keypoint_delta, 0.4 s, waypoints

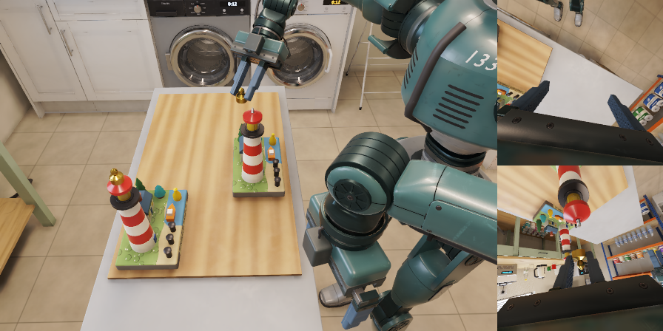R -18 426 630, -40 65 -65, 85 0 -52, 25. L 108 446 218, 0 100 0, 27 0 -96, 110. Base. Camera 1595, -1 72 69, 100 1 0

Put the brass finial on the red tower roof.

R501518526564499462527498497 L500500500 B500500500
